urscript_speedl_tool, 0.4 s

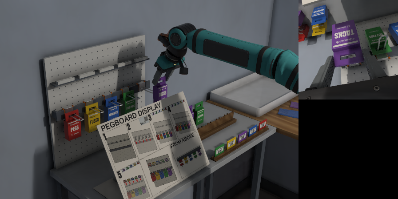R 47 556 1481, -34 87 36, -72 0 -69, 54. Camera 1672, 0 40 92, 100 0 0

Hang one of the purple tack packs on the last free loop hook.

speedl(in_tool([0.014, -0.001, 0.033, -0.01, -0.02, 0.00]), a=5)
rq_move(149)
